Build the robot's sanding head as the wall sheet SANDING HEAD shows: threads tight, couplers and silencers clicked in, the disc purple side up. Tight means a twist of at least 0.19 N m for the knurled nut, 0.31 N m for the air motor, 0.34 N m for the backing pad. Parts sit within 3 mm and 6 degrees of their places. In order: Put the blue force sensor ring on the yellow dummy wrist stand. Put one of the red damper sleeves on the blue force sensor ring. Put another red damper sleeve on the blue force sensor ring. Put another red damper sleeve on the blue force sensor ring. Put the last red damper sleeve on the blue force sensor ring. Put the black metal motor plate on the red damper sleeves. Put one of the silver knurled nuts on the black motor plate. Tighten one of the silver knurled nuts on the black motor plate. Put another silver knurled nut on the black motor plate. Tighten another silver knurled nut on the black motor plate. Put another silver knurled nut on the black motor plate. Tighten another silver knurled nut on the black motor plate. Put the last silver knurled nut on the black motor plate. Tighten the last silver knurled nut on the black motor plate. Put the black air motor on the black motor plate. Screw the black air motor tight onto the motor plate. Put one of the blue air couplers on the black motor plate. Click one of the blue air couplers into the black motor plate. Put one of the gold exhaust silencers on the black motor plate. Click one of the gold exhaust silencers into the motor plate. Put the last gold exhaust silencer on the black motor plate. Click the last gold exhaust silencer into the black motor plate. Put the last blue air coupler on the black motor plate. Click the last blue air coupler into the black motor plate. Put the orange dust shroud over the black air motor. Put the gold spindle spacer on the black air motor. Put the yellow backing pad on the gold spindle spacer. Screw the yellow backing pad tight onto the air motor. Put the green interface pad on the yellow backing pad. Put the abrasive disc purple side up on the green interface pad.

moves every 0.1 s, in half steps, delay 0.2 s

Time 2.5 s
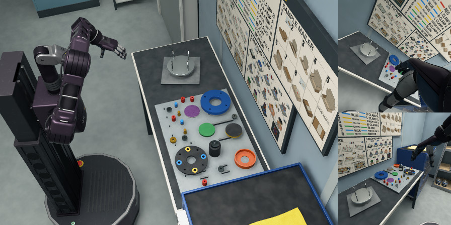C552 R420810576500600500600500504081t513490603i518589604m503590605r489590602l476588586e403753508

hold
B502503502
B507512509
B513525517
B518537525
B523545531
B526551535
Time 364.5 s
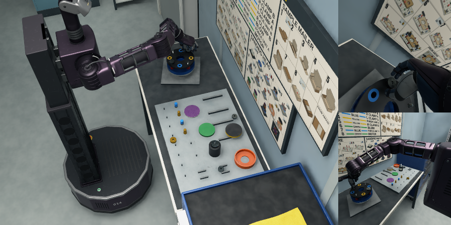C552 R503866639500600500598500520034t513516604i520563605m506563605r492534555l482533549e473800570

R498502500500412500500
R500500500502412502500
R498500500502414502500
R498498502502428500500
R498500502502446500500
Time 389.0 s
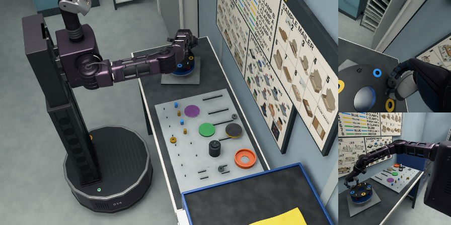C552 R503866639500600500532500595034t513516604i520562605m505562605r491534555l483533550e477804556

R498500502t500505500i500496500m500496500
hold
Ri500496500m500496500
Rt500504500i500496500m500496500
Rm500496500
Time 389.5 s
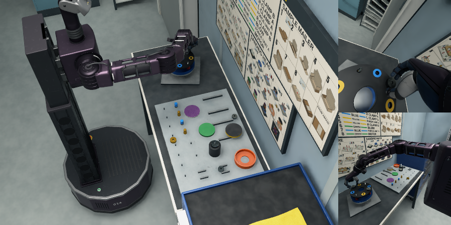C552 R503866639499600500532500595026t513520604i520559605m505559605r491534555l483533550e477804556

Rt500504500i500496500m500496500
Rt500499500i500496500m500496500
Rt500502500i499500500m500499500
Rt501510498i499498499m500497499r500500499l500500499
Rt501517495i499495498m500495497r500500497l500500498
R498498500500506500500t502519494i499492498m500493497
R500498502500520500500i499491498m500492497l500500498
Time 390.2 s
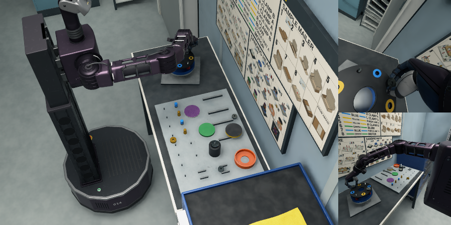C552 R503866639499600500532500595020t513523605i519555605m505554605r491534555l482533550e477804556

R500498502500540500500r500500498l500500498
R498500500498558500500r500500498
R498500500498570500500r500500498l501500498
R500500500500576498500
R500498500500578498500t501517495r500500498l500500498
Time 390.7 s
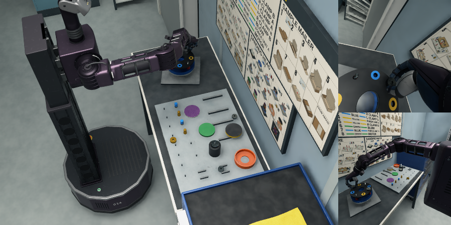C552 R503866639499600500554501584018t513524604i520555605m505554605r492534551l482533547e477799558

R500498500500578500500
R500500500500578500500
R500500500500576500500t501518494r500501499l500501499e484526547
R500498500500576500500e484546545
R500500498500576500500e478534552
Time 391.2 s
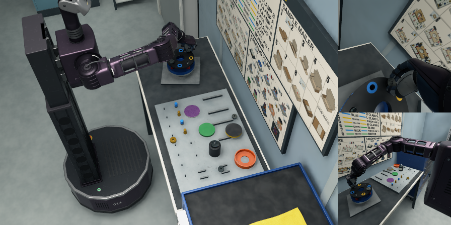C552 R503866639500600500597500526018t513523604i520554605m505553605r492533549l482533544e473799570

R500502498498576500500
R500500496498576500500r500501499l500501499
R500500496498570500500
R500498498500556500500
R500498498500538500500
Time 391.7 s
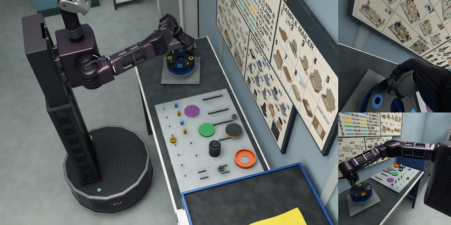C552 R503867638499600500592501460018t512523604i520554605m505552605r492535548l482535543e464800587

R500498498500518498500m500494498r500501499
hold
hold
Rt503515496i499494498m500495498
Rt501506499i500498499m500498499
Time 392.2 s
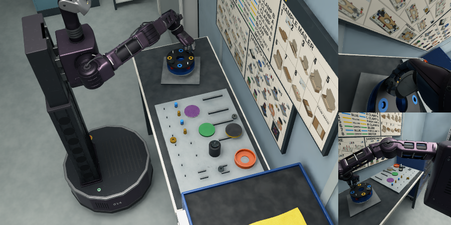C552 R502866639500600500580500440018t512522604i520554605m505553605r492536547l482535543e459799593

Rt500499500i500501500m500501500
Rt500497500i500503500m500503500
Rt500496499i500505500m500505500
Rt500495499i500507500m500508500r500499501l500500502
Rt501495499i500506500m500507500r500498505l500498504
Rt501498500r500499504l500499503
R498500500500498502500t501501500r500499506l501499504
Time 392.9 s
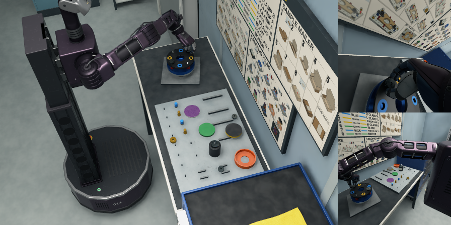C552 R503866638500600500580500441031t512516604i520560605m505560605r492535548l482535544e459799593

R498500500500484502500l501499503
R498500500500466500500r500500503e525484468
R498498500500442500500r500500502l500500501e543484443
R498498502502424500500l500500501e555496422
R498498502502414500500e558512410
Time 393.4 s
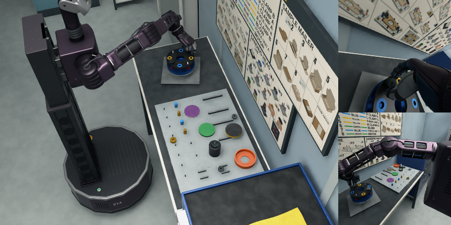C552 R503867638500600500589500454034t513516604i520563605m505563605r492534555l482533549e463797587

R498500502502412500500e550522410
R500498502502410500500e539514419
R498498502500410500500
R498498500500412500500
R496500500500412500500
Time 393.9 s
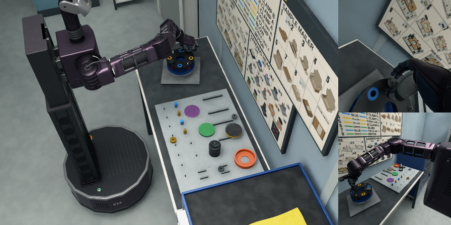C552 R503866639499600500596501528034t513516604i520563605m505563605r492534556l482533550e474799567

R498500500502412500500
R498500502502414500500
R500500502502428500500
R500500502500446500500
R498498502500468500500
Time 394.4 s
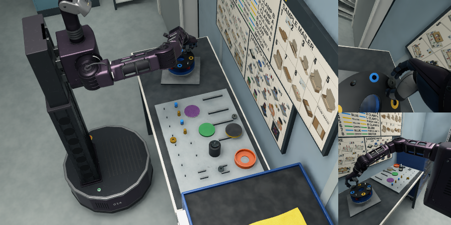C552 R503866639500600500550500587034t513516604i520563605m505563605r492534556l482533550e477801557

R498500500500486500500
hold
R498500500
hold
Rt500504500i500496500m500496500
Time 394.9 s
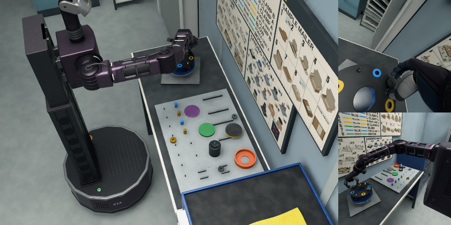C552 R503866639500600500532500595034t513516604i520563605m505563605r492534556l482533550e477804556

hold
Ri500496500m500496500
Rt500503500i500496500m500496500
Ri500496500m500496500
Rt500503500i500496500m500496500
Ri500496500m500496500
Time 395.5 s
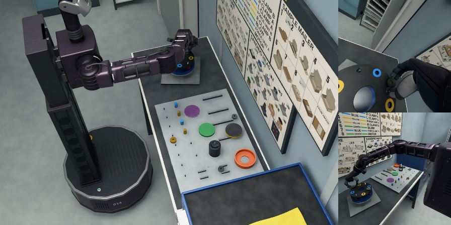C552 R503866639500600500532500595024t513521604i520557605m505557605r492534556l482533550e477804556

Rt500498500i500501500m500495500
R498500502500506500500t500502500i500498500m500499500
R498500500500518500500t500509498i499495498m500497498r500500498l500500499
R498500500500536500500t501511498m500496498l500500498
R498500500500556500500t501507498i499496499r500500497
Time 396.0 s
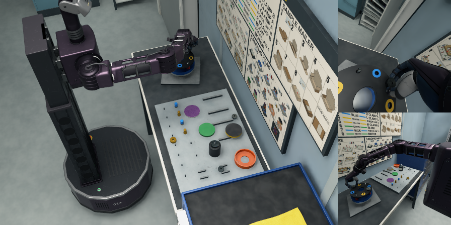C552 R503866639500600500535500594021t513521604i520555605m505554606r492534556l482533550e477803556

R498498500500570500500t502508498i499495499l501500498
R498498500500576500500t502510498i499494499m499494498r500500498l501501498
R500498500500578500500t502512497i499493498r500500498
R498498500500578500500t502514496i499492498m499493497r500500498l500500498
R498498500500578500500t501510497i499494498m500496498r500500498l500500498
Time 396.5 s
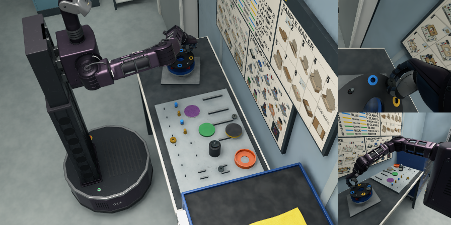C552 R503866639499600500582501558019t513522604i520554605m505553605r492534552l483534546e475797562

R498498500500576500500r500500498e484520549
R498498500500576498500t501512497m500496498r500500498l500500498e484542545
R498498500500576500500t502512497r500501498
R498500498498576500500t503514496m500495498l500501499
R498500498498576500500t503512497i499495499m500496499
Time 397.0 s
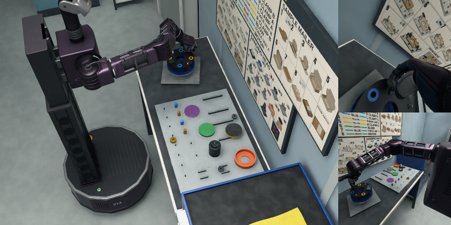C552 R503866639499600501600501494019t512522604i520553605m505552604r492534548l482534544e471803574

R498498498498572500500t502511497i499496499m500497499r499501499e441464587
R500498500500558498500e444476574
R500498500500538498500e458492551
R500498500500518500500t502512497i499495499r500501499e478500524
R500498498500506500500t503514496i499494498m500496498
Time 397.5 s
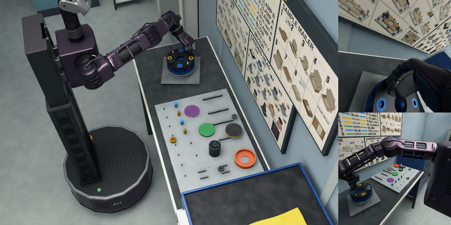C552 R502867638500600501582500443019t512522604i520554605m505552605r491535547l482535543e459798592

Rt503513497
Rt503514496
Rt502513497m500496499
Rt501505499i500498500m500498500
Rt500499500i500501500m500501500
R500498500t500497500i500503500m500503500
Rt500496500i500505500m500505500
Rt501495500i500507500m500508500r500499503l500499501
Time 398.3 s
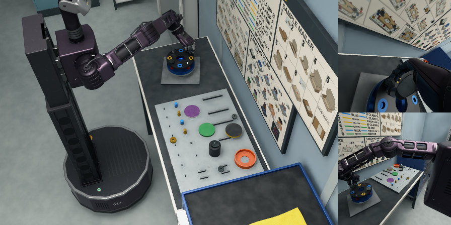C552 R503866638500600501580500441022t512519604i520555605m505553605r492536547l482535543e458798593

Ri500506500m500507500l500499505
Rt501499500r500499506l500499504
R498500500500498500500r500500504
R498500500500486500500r500500502l500500501
R498500498500468500500r500500502l500500501e527488468
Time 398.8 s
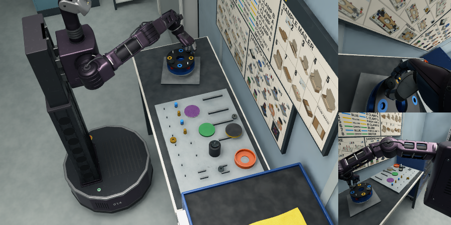C552 R503866638500600501581501441034t513515604i520562605m505562605r492534552l482533547e458799593

R498500500500444500500l500500501e545490443
R498498500500424500500l500500501e557500422
R498498502500416500500r500500501l500500501e555512412
R498498502502412500500r500499501l501499502e552524410
R498498502502412500500e541516419
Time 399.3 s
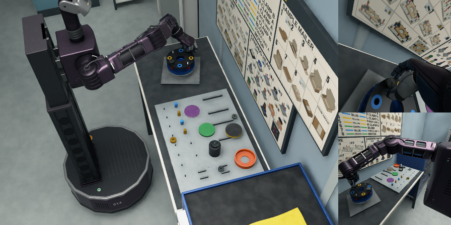C552 R503867638500600499599500488034t513516604i520562605m505562605r492534554l482533549e469798579

R498500502500410500500e530504428
R498502502500412500500e521498440
R498500502500412502500
R496500500502412502500
R498498500502414500500
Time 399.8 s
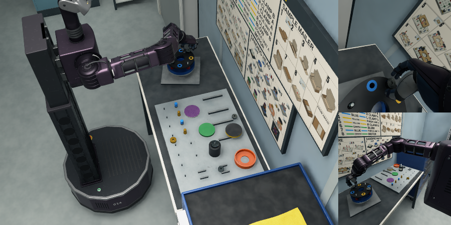C552 R503866639500600499584500555034t513516604i520562605m505562605r492534555l483532550e475799564

R500500500502426500500
R500498502502442500500
R498500502502464500500
R498500500500484500500
hold
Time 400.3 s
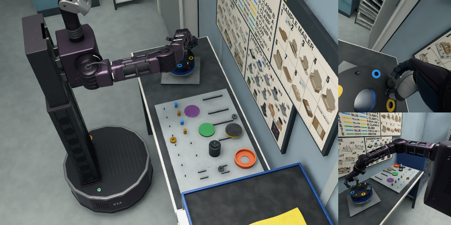C552 R503866639500600500533500594034t513516604i520562605m505562605r492534555l483532550e477803556

hold
Rt500502500i500499500m500499500
Rt500504500i500496500m500496500
hold
Rt500504500i500496500m500496500
Rt500503500i500496500m500496500
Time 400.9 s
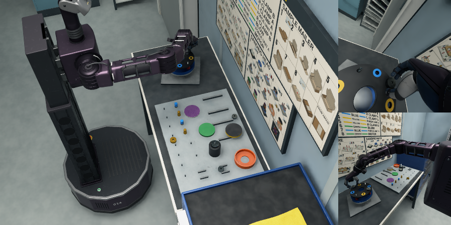C552 R503866639500600500532500595028t513519604i520559605m505559605r492534555l483532550e477804556

Rt500503500i500496500m500496500
Rt500503500i500496500m500496500
Rt500499500i500498500m500496500
Rt500501500i500499500m500499500
Rt501510498i500496499m500497499r500500499l500501499
Rt502518495i499492498m500494497r500500497l500500498
Rt502520493i499490497m500492496
Rt502519494l500500498
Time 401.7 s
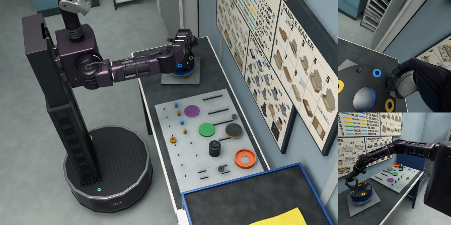C552 R503866639500600500532500595020t513522604i520555605m505554605r492534555l482533550e477804556

R498498502500512500500t502519494i498489497m499490497r500500498l501500498
R498498502500526500500r500500498
R498500502498546500500r500500498l501500498
R498500500498562500500
R498500500500574500500m500491496r500500498l500500498
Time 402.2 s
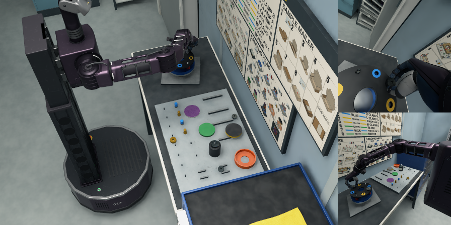C552 R503866639499600500543500590018t512523604i520554605m505553605r492533551l483533547e477800557

R500500500502576500500
R500500500500576500500
R500500500500578500500
R500500500500578498500t503520493r500501499l500501499
R500498500500576498500e484532547
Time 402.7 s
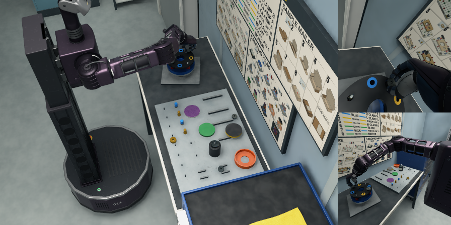C552 R503866639499600500588501547018t512523604i520554605m505553605r492533549l483533545e474797566

R500498500500576500500e484552547
R500500498500576502500
R498502498498576502500t503521493m500493497r499501499l500501499
R498502498498576500500e442458592
R500500498498566500500e441466583
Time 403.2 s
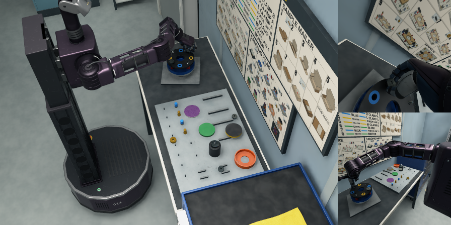C552 R503866638499600501598501482018t512522604i519553605m505552605r492534548l482534544e469803579

R500498498500552500500e449486564
R500498498500532500500e467498539
Rt505521493i499491497r500501499e485500517
hold
hold
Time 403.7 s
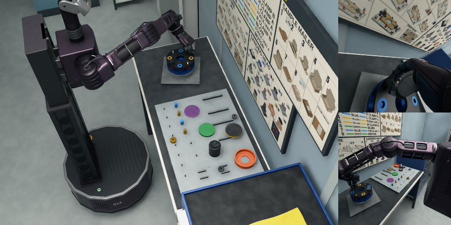C552 R502866638499600500581501442018t511522604i520553605m506552605r491535547l482535543e459799593

R500500498500500500500t505519494i498492497
Rt502509498i499496499m500497499
Rt500499500i500501500m500501500
Rt500498500i500503500m500503500
Rt500496500i500505500m500505500
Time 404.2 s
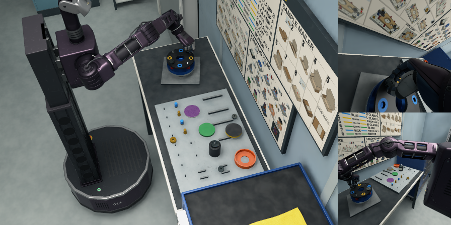C552 R503866638500600500580500441019t511521604i520553605m506553605r491536547l482535543e458799594

Rt501494500i500508500m500508500r500500502l500499502
Rt502495500i500507500m500507500r500499503l500499504
Rt501498500r500498506
Rt501501500r500499503
R498498500500488500500r500500502l501499503
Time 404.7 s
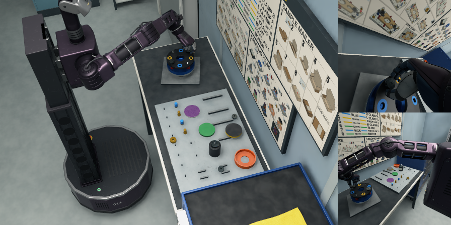C552 R503866638499600500581501441033t512515604i520561605m506561605r492535548l482534545e458799593

R498500500500470500500r500500502e525488470
R498500500500446500500e545490443
R498500500500426500500r500500502l500500501e557498422
R498500502502414500500r500500502l500500501e557510412
R498500502502412500500e552522408
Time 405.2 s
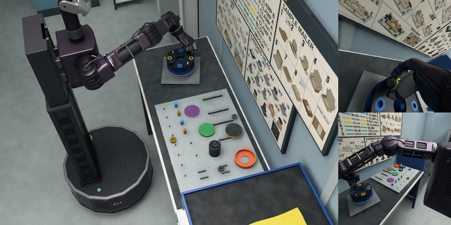C552 R503867638499600500593500464034t513516604i520563605m506562605r492534554l482533549e466797584

R500498502502412500500e541518417
R500498502502412500500
R498500502500410500500
R496500502500410500500
R498502502500412500500
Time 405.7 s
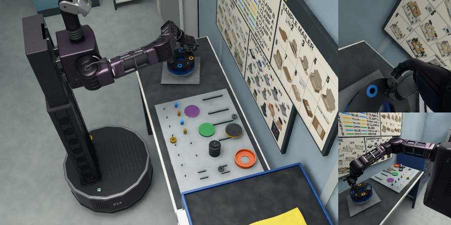C552 R503867639499600500592501540034t513516604i520563605m506562605r492534555l482533550e475799564

R498502502502414500500
R500500500502426500500
R498500500502442500500
R498500502502462500500
R498500502500482502500
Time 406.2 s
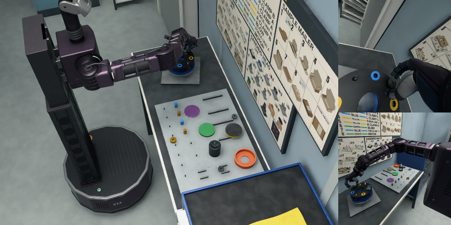C552 R503867639500600500543500590034t513516604i520563605m506562605r492534555l482533550e477802556

hold
R498500502500500500500
hold
R498500500
R498500500
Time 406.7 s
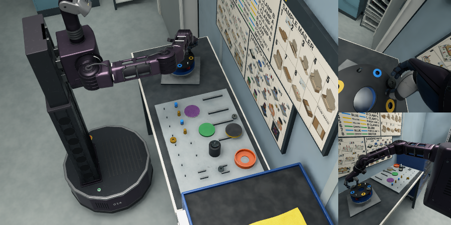C552 R503867640500600500532500595034t513516604i520563605m506562605r492534555l482533550e477804556

R498504500
R496506500t500505500i500495500m500496500
R496506500
Rt500505500i500495500m500496500
Rt500504500i500495500m500496500
Rt500504500i500495500m500496500
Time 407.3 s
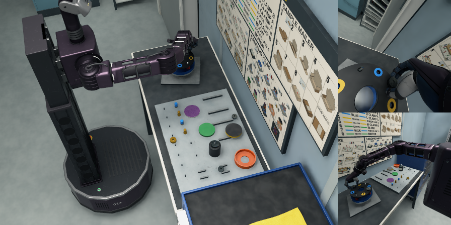C552 R503868639500600500532500595026t513520604i520558605m506559605r492534555l482533550e477805556

Rt500499500i500495500m500496500
Ri500501500m500498500
Rt501512497i499495498m499496498r500500499
Rt502523492i498489496m499491496r500500497l500500498
Rt502526491i498487496m499489495l501500498
Rt502524491l501500498
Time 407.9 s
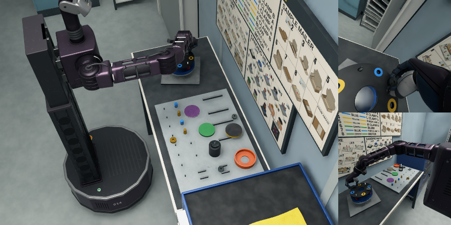C552 R503868639500600500532500595019t513523604i520554605m505555605r492534554l482533549e477805556

Rt502524491i498487496m500489495r500500498l501500498
R500498502498510500500t502525490r500500498
R500498502498524500500i498486495m500488495r500500498l500500498
R500498500500536500500t502527489r500500498l500500498
R500498500500540500500r500500498
R500498500500540500500m499487495r500501498l500501498
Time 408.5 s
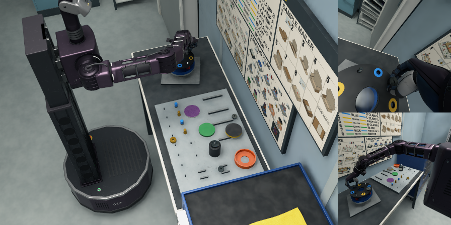C552 R503868639499600499539501592018t513524604i520553605m506554604r492534551l483533546e477803557

R500498500500540498500m499487494
R500498500500530498500
R500498498500516500500
Rt506527489r500501499l500501499
R502498498
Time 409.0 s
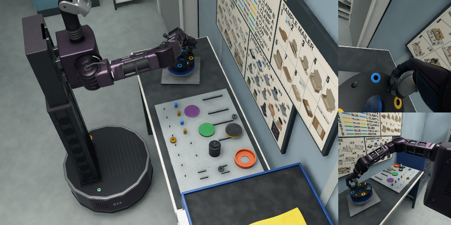C552 R502868639499600500567500574017t510524604i520552605m506555605r492535548l482534544e476800559

hold
hold
R500498498498516498500
R502498498498532498500t507528488r499501499l500501500
R502498498500540500500
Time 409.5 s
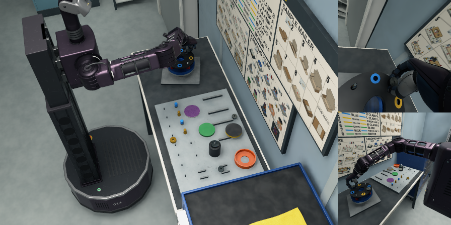C552 R503868639499600500568500573017t511524604i520553605m506555605r492535547l482535543e476799560

R502498498500540500500
R500498498500540500500
R500498498498538498500
R500498498498526498500
hold
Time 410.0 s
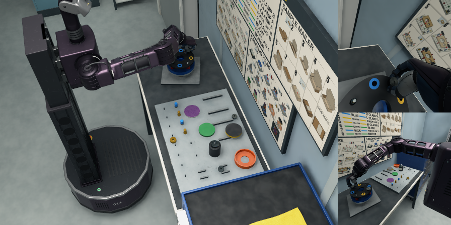C552 R503868639499600501588500547017t511524604i520553605m506555605r491536547l482535543e475799565

R502498496500504500500
hold
hold
R500498498498512500500
R500498498498522500500
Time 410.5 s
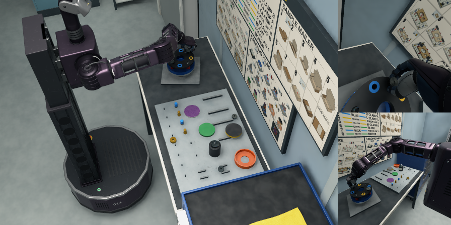C552 R503868639500600500592500540017t511524604i520552605m506555605r491536547l482536543e474800566

R500498498500528500500t508528488m498486494
R500498496500530500500
R500498496500530500500
R500498498500528500500e495516516
R500498498500518500500m501489495e497514508
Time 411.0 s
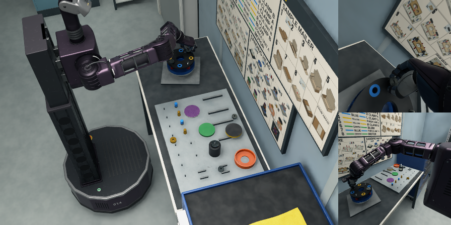C552 R503868639500600500598500521016t511524604i520552605m504553604r491536547l482536543e473800570

Re500510504
hold
hold
hold
R500498496498512500500e500512504
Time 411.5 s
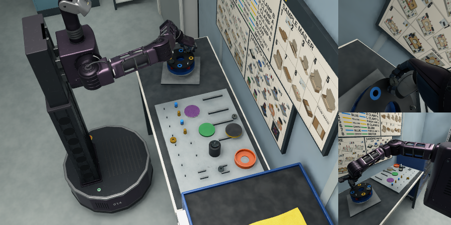C552 R503868639500600501599500511016t511524604i520552605m505554604r491536547l482536543e473802572

R500498496498524500500
R500498496500530500500
R500498496500528500500
R500498496500518500500t510528488i497487495
Re498522502
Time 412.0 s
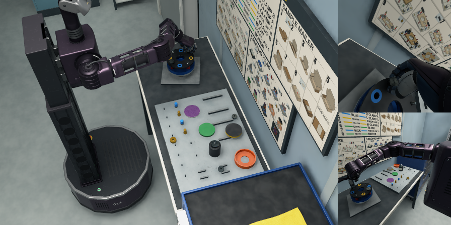C552 R503868639500600501600500496016t511524604i520552605m505554604r491536547l482536543e472804574

Re500520498
Re502516496
hold
hold
hold
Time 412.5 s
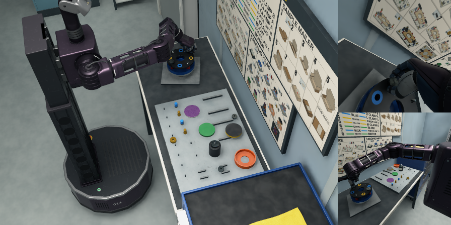C552 R503868639500600501600500491017t511524604i520553605m505554604r491536547l482536543e471807575

R500498496498512500500e493488513
R500500496498524500500e486480527
R500500496498530500500e483478533
R500498496500528500500
R500498496500520502500
